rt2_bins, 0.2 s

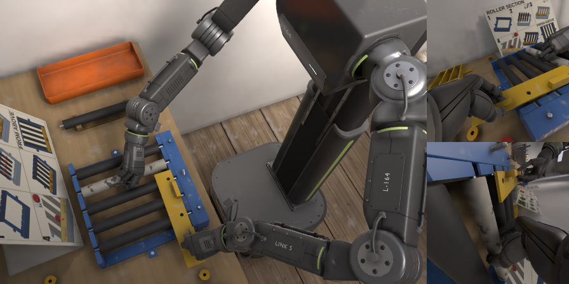R 577 -27 850, 63 0 -78, 1 100 0, 29, tips 13 19 105, 20 59 106, 5 61 105, -8 34 55, -18 33 50. L 467 209 884, 0 -41 -91, -100 0 0, 8, tips 12 -28 104, 20 -47 106, 6 -49 105, -8 -36 47, -19 -35 42. Base. Camera 601 460 1905, -25 -41 -88, -91 41 7

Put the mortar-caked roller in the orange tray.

0 128 128 128 128 128 128 181 128 128 128 127 127 128 128 126 128 128 128 128 128 128 128 128 128 128 128 128 128 255 128 128 128 128 128 128 128 128 128 128 128 128 128 128 128 128 128 128
